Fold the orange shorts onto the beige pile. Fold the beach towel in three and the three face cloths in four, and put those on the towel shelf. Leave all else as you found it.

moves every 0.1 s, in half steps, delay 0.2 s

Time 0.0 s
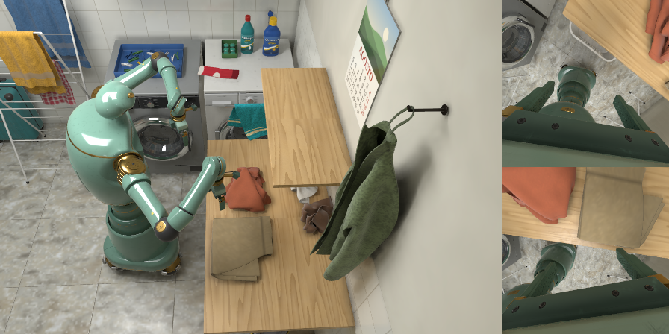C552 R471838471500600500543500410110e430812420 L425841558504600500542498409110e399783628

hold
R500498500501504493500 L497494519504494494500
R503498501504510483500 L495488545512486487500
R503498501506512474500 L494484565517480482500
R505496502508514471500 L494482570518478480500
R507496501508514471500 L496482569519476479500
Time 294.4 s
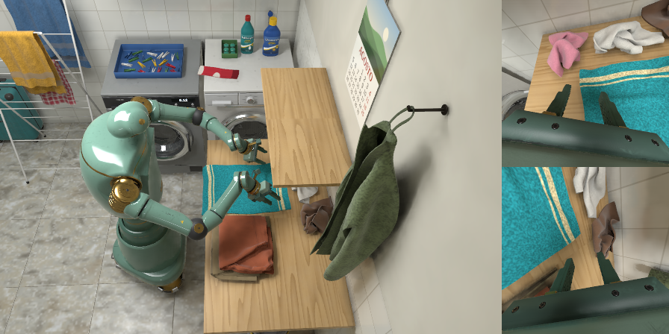C552 R539874489573568494569427503043e453844436 L527878557573568511482533407052e442849604

R458498504506492498500 L464492497520528496500e488488533
R458500504506492498503 L464492496520528496505
R458500502504492498500 L464490497520530496500
R458498502504490498500 L466492497521530498500
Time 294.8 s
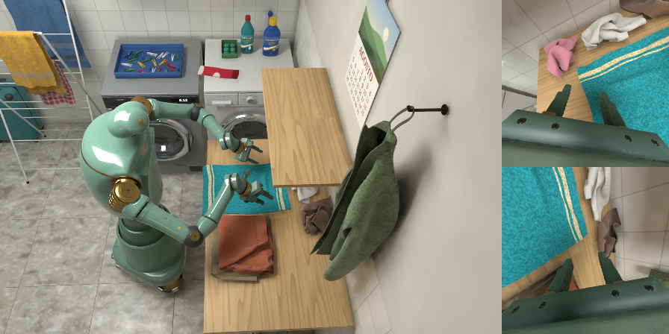C552 R529874490574567502567426505050e448847428 L518876557577564504463549421052e438847613

R458496502506490498500 L466492497520528496500
R460496501506492498503 L464492496520528496500
R460496501504492498500 L464492496520528496500
R458498502504492498500 L464492497520530496500
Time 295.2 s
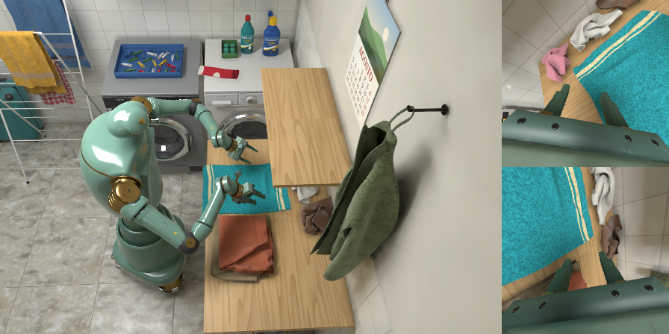C552 R521874490575566509565425507050e445848423 L512875556579562497451560437057e435846618

R458498504506492498500e484498472 L464492497520530496500
R460500501506490498504e482498471 L465492495520528496500
R460498501506490498500 L465494495520528496500
R458498502504492498500 L465492495520530496505
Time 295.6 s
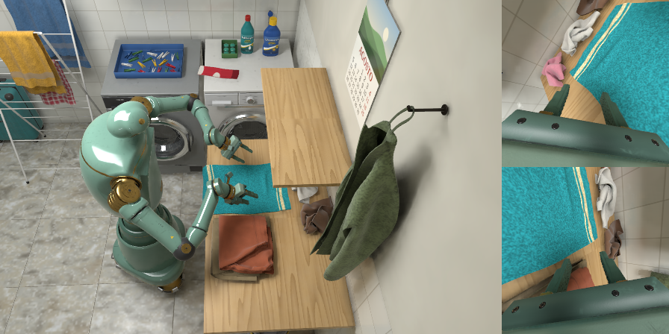C552 R512873491575564516564423508053e441849417 L505873556579561489441569458057e432843624

R458496502504492498500 L464494496520528496500
R458496502506490498503 L462494496520528496497
R460494501506490498500 L462494496520528496500
R462496503504492498500 L465494495520528496500
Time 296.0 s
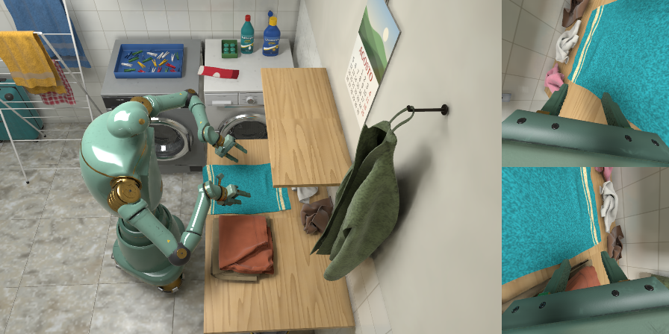C552 R503873491575562523562422510057e437850412 L498872556578560482437576482062e429840629

R476498504 L478496498512518497500
R490500502502498499500
hold
hold
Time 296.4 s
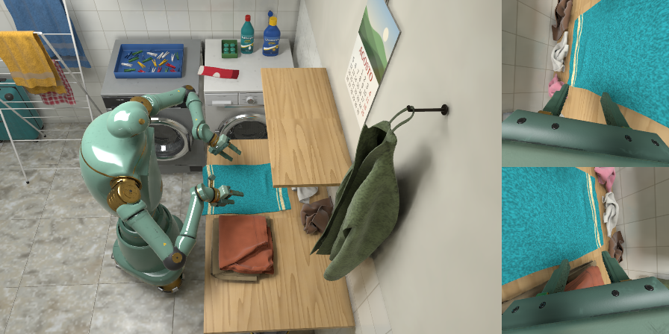C552 R496872491574560528560421511060e433850408 L491871555576561476438578504060e426837633

hold
R500498500
hold
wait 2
B496500500
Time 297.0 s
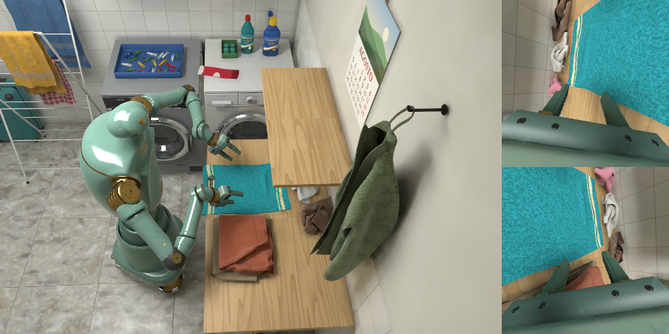C552 R496872492574560529560421511060e433850407 L491871555575561476438578504060e426837633

B485500500
B469500500
B456501500
B448501500
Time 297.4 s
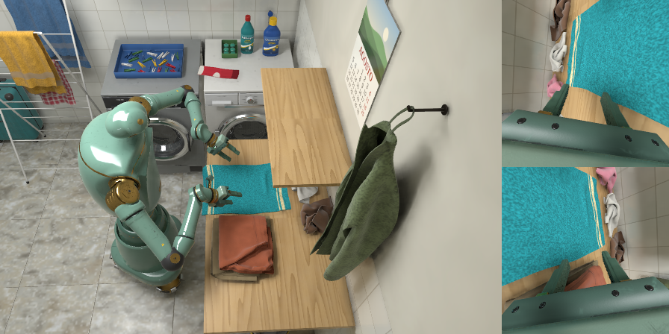C552 R493873491574560529560421511060e430850407 L488871555575561476437578504060e423837633

B447501501
B452501501
B463500500
B476500500
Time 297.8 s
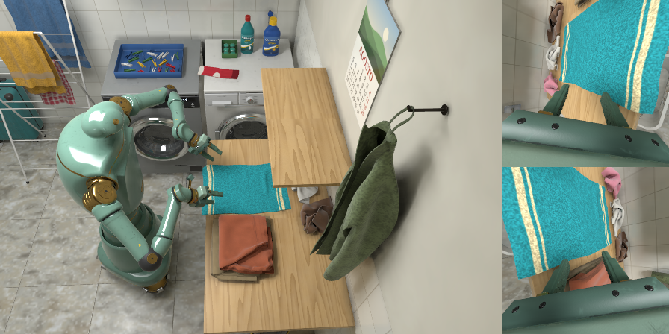C552 R470872491574560529560421511060e410850407 L465871555576561476438578504060e402837633

L504502498
hold
hold
hold
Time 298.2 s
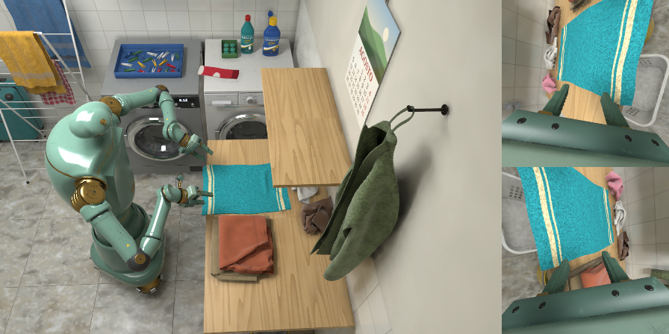C552 R462872490575560529560421511060e399850406 L457871554576561476438578504060e392837632

hold
hold
hold
R482518499502500488505 L480518499500500489505
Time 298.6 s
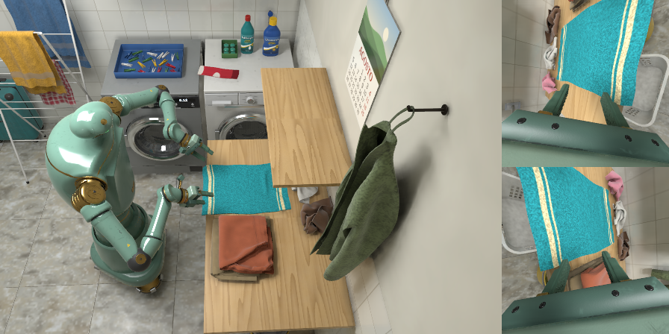C552 R462872491574560529560421511060e399850406 L457871554575561476438578504060e392837632

R462534498502502478504 L460536501499500477500
R452542498502502473500 L449544502499500472500
R452542500503502471500 L451544501499498472500
R452544500503500471500 L453544502499498470500
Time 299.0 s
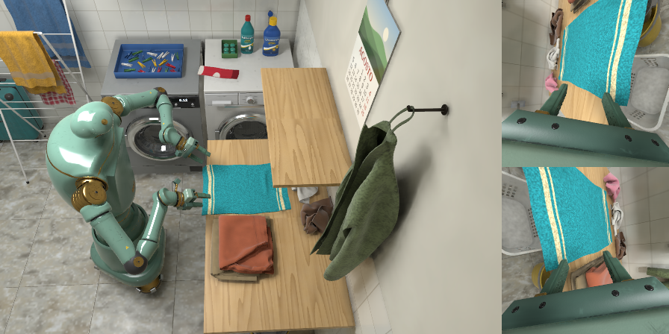C552 R458877490580552529552415509064e395854405 L452876554581553476446584504065e388842633

R456544499504500472504 L458544502499500470503
R467552498502500473500 L468554500500500474500
R478560500503500475500 L480566498501500476500e476540484
R483566501501500476500e470528512 L487570499501500476500e483538479
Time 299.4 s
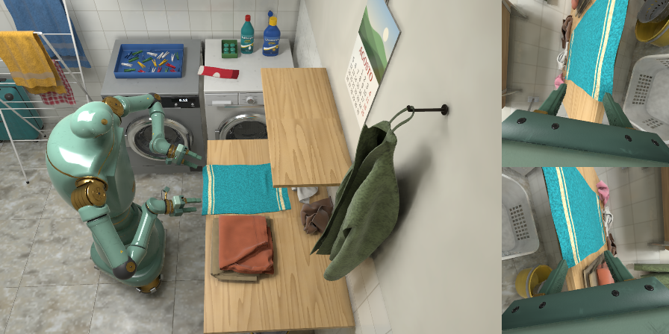C552 R449886490589534530534406507068e383862403 L444885554591535476464593503068e378853634

R483562501499500477500e476526516 L487564499502500478500e483536479
R486540503500500485500 L489542500500500485500
R494512500500500496505 L496514500500500494505
R498500501500500500500
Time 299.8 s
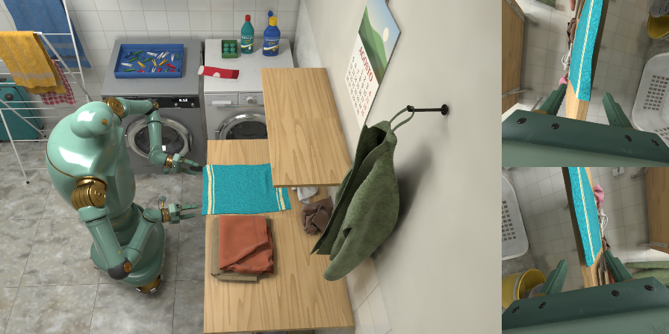C552 R446899490593519530518402506068e376868405 L441899554595520477480598504068e373861630

R500498500500500500497 L500500500501500502497
R500500500
hold
L500498500
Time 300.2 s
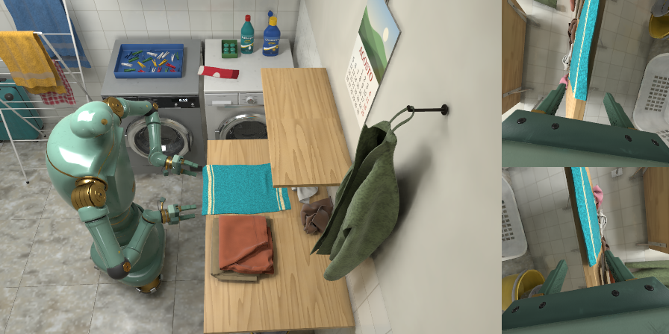C552 R445899490594518530517402506070e375869406 L441900554595519477481598504070e373862629

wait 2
R517498499 L516498502
R535500501 L533498502
R544500501 L542498502
R542500502 L540500503
